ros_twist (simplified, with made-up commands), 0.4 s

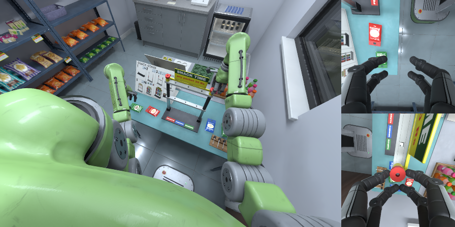R 620 -30 415, 0 0 -100, 98 18 0, 29, tips 18 -23 147, 18 22 146, -18 9 147, -18 -5 147. L 405 463 288, 0 0 -100, -100 0 0, 45, tips 18 31 146, 18 -30 146, -18 -30 146, -18 30 146. Base. Camera 97 29 912, 47 21 -86, 40 -92 0

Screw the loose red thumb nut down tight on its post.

right_twist: {linear: {x: 0.000, y: 0.000, z: 0.000}, angular: {x: 0.00, y: 0.00, z: 0.00}}
right_gripper: {position: 0.008}
right_thumb: {thumb_x: 0.000, thumb_y: 0.081, thumb_z: -0.039}
right_index: {index_x: 0.000, index_y: -0.107, index_z: -0.060}
right_middle: {middle_x: 0.000, middle_y: -0.096, middle_z: -0.074}
right_ring: {ring_x: 0.000, ring_y: 0.103, ring_z: -0.080}
left_twist: {linear: {x: 0.000, y: 0.000, z: 0.000}, angular: {x: 0.00, y: 0.00, z: 0.00}}
left_gripper: {position: 0.045}
left_thumb: {thumb_x: 0.000, thumb_y: 0.000, thumb_z: 0.000}
left_index: {index_x: 0.000, index_y: 0.000, index_z: 0.000}
left_middle: {middle_x: 0.000, middle_y: 0.000, middle_z: 0.000}
left_ring: {ring_x: 0.000, ring_y: 0.000, ring_z: 0.000}
cmd_vel: {linear: {x: 0.000, y: 0.000}, angular: {z: 0.000}}
